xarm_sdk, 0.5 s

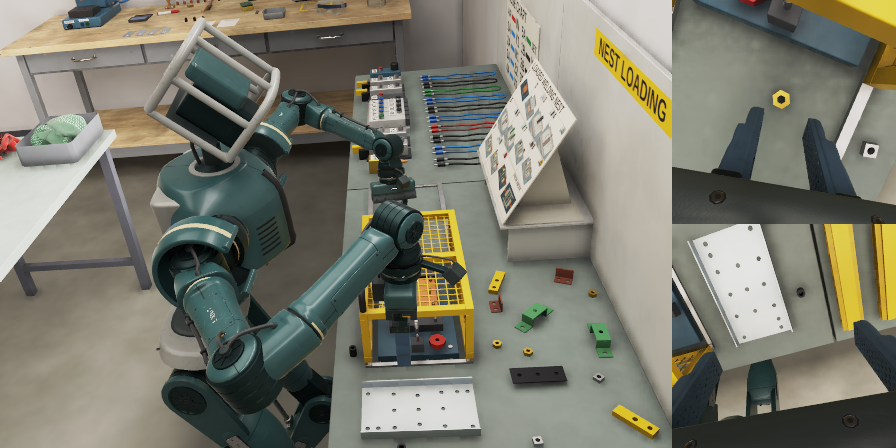R 400 -301 264, 0 0 -100, 0 -100 0, 110. L 354 337 66, 6 -27 -96, -98 -20 0, 34. Base. Camera 457 -1114 986, -15 84 -52, 99 11 -11
right.set_servo_cartesian([400.3, -301.3, 264.4, -180.0, 0.0, 0.0])
right.set_gripper_position(850)
left.set_servo_cartesian([353.7, 336.6, 66.0, -179.9, -15.9, -78.5])
left.set_gripper_position(263)
base.move(0.0, 0.0, 0.0)

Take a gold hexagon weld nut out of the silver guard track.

right.set_servo_cartesian([400.2, -301.3, 264.4, -180.0, 0.0, 0.0])
left.set_servo_cartesian([355.5, 332.3, 53.9, -179.6, -19.2, -73.8])
base.move(-0.2, 0.0, 0.0)
